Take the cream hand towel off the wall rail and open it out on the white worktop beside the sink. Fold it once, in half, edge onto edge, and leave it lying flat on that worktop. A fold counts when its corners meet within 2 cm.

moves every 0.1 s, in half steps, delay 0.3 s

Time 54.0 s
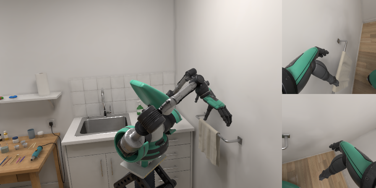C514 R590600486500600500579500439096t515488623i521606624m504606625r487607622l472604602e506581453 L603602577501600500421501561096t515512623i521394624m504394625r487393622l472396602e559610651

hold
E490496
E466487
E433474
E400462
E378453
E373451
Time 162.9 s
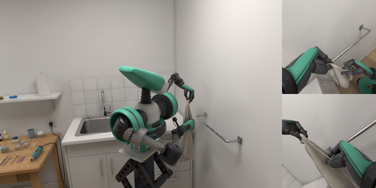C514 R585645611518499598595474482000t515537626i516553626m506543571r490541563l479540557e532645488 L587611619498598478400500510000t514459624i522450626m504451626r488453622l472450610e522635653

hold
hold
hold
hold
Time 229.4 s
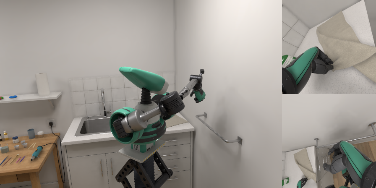C514 R590597588471554579579560488021t515522624i515572625m506544574r490540566l478539560e534573485 L505691704503600503428504431000t516462625i522447626m502452624r488453621l472451609e507669612

L492456512
L489448515e476476524
L491448516m501502499e474474522
L492460512
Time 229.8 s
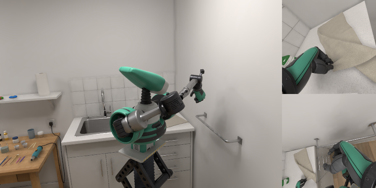C514 R590597588471554579579560488021t515522624i515572625m506544574r490540566l478539560e534573485 L505687705503600503428504431000t516461625i522447627m504457622r488453621l472451609e506668613

L495472509
Lt506458475m500503498
L499494501
L500498500
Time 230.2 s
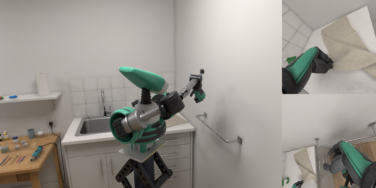C514 R589597588471554579579560488021t515522624i515572625m506544574r490540566l478539560e534573485 L503678708503600503428504431000t515459625i523445627m505458621r488453621l472451609e502664617

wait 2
L496492504500502503500
L492482512503506503500e478480509
L484470523506510505500e467466516
L476460532509514508500e470458527
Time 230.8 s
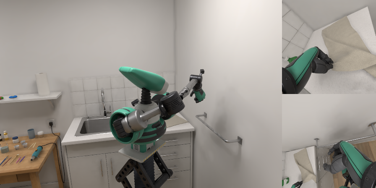C514 R590597588471554579579560488021t515522624i515572625m506544574r490540566l478539560e534573485 L503676708503600503428505431000t516459625i523445627m506458621r488453621l472451609e502663618

L472456539512516508500
L471464541513518509500
L469488542517518511500
L468512541520516510500
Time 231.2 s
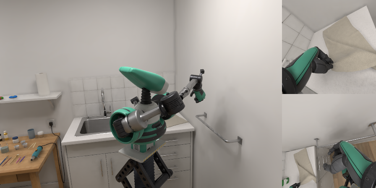C514 R590597588471554579579560488021t515522624i515572625m506544574r490540566l478539560e534573485 L500672712500600506424504435000t516459625i523445627m506458621r488453621l472451609e496657622

L466532537520514510500
L466542534519512509500
L470546532519510509500
L474546531517510508500
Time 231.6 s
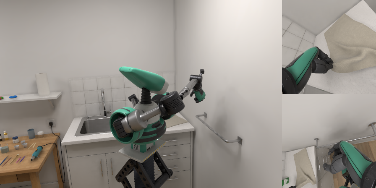C514 R590597588471554579579560488021t515522624i515572625m506544574r490540566l478539560e534573485 L493667722494598518415505447000t516459625i523445627m506458621r488453621l472451609e494650628

L480546528516508506500
L483544525515506508500e499496501
L487534518512504505500
L489520509507502504500
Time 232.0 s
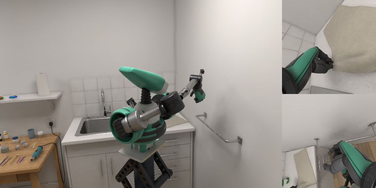C514 R590597588471554579579560488021t515522624i515572625m506544574r490540566l478539560e534573485 L487675729490595530411506454000t516459625i523445627m506458621r488453621l472451609e495649629

L496508504
L499504501501500501500
hold
hold
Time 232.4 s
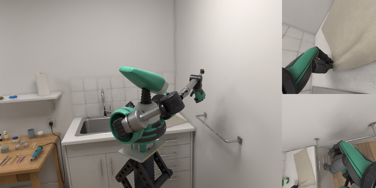C514 R590597588471554579579560488021t515522624i515572625m506544574r490540566l478539560e534573485 L484684734488591539409506458000t516459625i523445627m506458621r488453621l472451609e495648630

L497504503
L492510506500502500500
L488518510500504500500
L484522515500504503500e497470524
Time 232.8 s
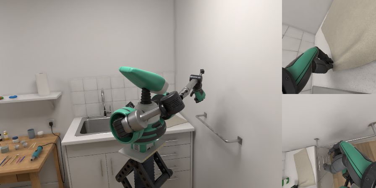C514 R590597588471554579579560488021t515522624i515572625m506544574r490540566l478539560e534573485 L483684734487591540409505458000t516459625i523445627m506458621r488453621l472451609e495648630

L485520513500504503500e498470523
L488514508e501478520
L496508504
L499502501
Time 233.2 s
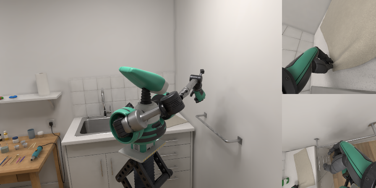C514 R590597588471554579579560488021t515522624i515572625m506544574r490540566l478539560e534573485 L481688737488591540408505460000t516459625i523445627m506458621r488453621l472451609e495644634

hold
hold
Lt505459476m499503499
Lt503470485i496520491m499497501r499495501l499495501
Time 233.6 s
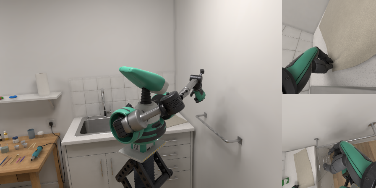C514 R590597588471554579579560488021t515522624i515572625m506544574r490540566l478539560e534573485 L480689738488591540408505461000t516459625i523445627m506458621r488453621l472451609e496641636

Lt500494496i498502498m499487503r499486501l499488501
Lt499513500i497492498m499478505r500484500l501486500
Lt500518501i495488499m500482504r501490499l501488500
Lt501519501i497490498m500487502r501493499l501494499
